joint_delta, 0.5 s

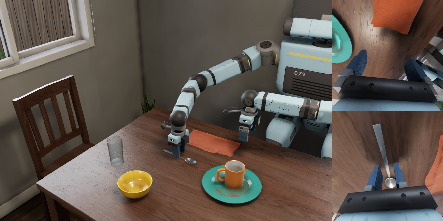R joints 69 38 -67 63 71 -91 -66, 750 -394 33, 0 0 -100, -100 4 0, 30. L joints 84 -3 -88 77 84 -91 -4, 557 -150 115, 0 0 -100, -99 -11 0, 94. Torso joints 159. Camera 1816 352 939, -70 -53 -47, -59 81 -3

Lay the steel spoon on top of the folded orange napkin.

R487491499491491519503500
